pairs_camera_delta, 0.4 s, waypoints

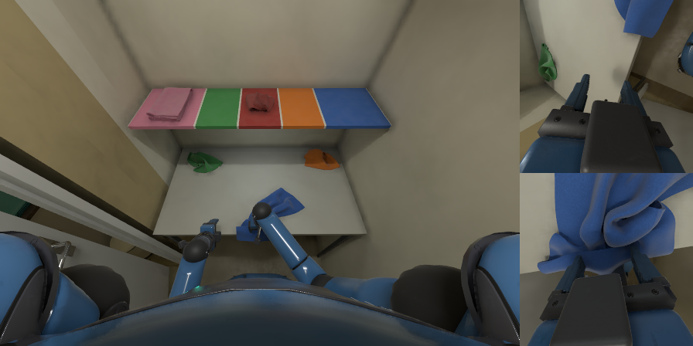R 5 279 851, -1 58 82, 100 1 0, 85. L -199 247 769, 0 -1 100, 0 100 1, 60. Base. Head 0 54. Camera 1697, 0 -58 -81

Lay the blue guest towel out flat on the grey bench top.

R: position x=+0 y=+1 z=-3 rotation rx=-0.4 ry=+0.2 rz=-0.3 grip=+1 | L: position x=+0 y=-7 z=+6 grip=+4 | base forward=+0 left=+0 turn_left=+0.0 | head pan=-0.1 tilt=-0.7
